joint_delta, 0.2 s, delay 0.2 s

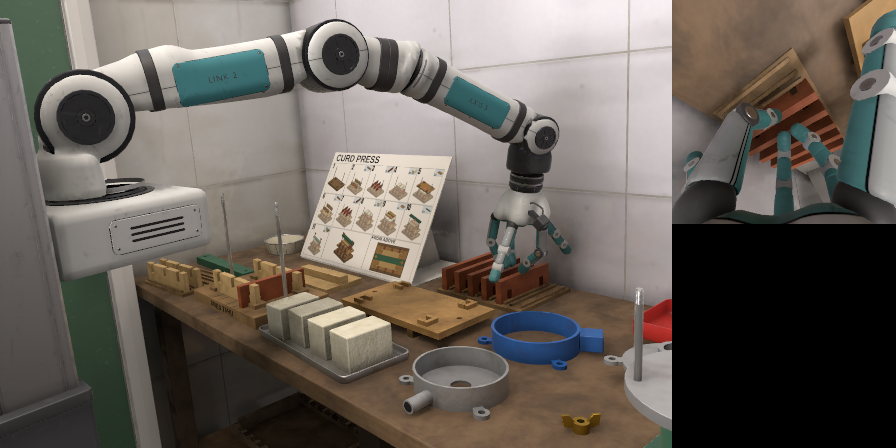R joints 21 74 43 11 66 -110, 746 -214 76, 1 17 -98, 9 98 17, 18, tips 0 -17 147, 113 -37 129, 10 14 146, -10 14 147, -113 -36 129. Torso joints 754. Base. Camera -243 -822 423, 65 73 -21, 73 -68 -9

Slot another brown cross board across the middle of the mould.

R500508495500497499499t500500500i500500500m500499500r500499499l501500500 B500500500
